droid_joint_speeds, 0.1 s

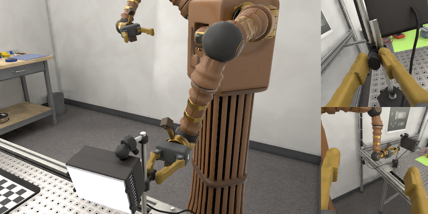R joints 138 30 15 116 -125 66 -135, 383 -74 433, -17 98 -9, 97 15 -19, 100. L joints 91 43 19 100 5 102 162, 471 523 181, 66 75 -1, 75 -66 0, 15. Torso joints 625. Camera 588 1016 543, -24 -90 -36, -96 26 0

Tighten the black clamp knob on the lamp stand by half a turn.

[0.00, 0.00, 0.00, 0.00, 0.00, 0.00, 0.00, 0.00, 0.00, 0.00, 0.00, 0.00, 0.00, 0.00, 0.00, 1.00, 0.000]
